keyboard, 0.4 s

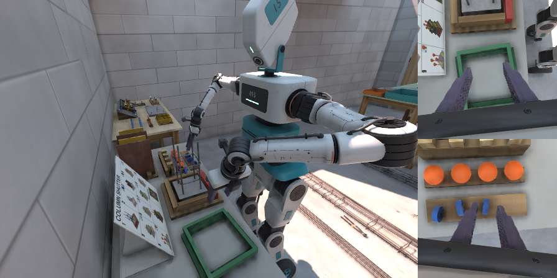R -166 628 1167, -34 94 -7, -20 0 98, 36. L 19 479 520, -20 91 37, 88 0 47, 60. Base. Camera 1439, -1 44 90, 100 3 0

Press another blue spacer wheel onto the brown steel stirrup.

R> a1 f14 L> x1
